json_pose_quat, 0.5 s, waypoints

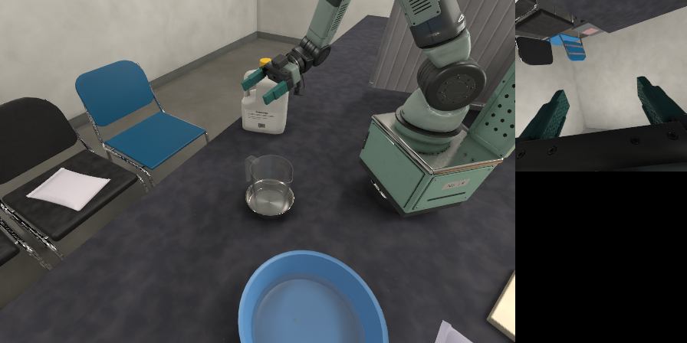R 435 -210 312, 87 36 -32, -38 92 2, 94. Camera 593 459 651, -17 -71 -69, -97 23 0
{"arm": {"position": [0.435, -0.210, 0.312], "rotation": [0.570, -0.153, 0.798, 0.119], "gripper": 0.094}}

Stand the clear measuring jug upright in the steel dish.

{"done": true}
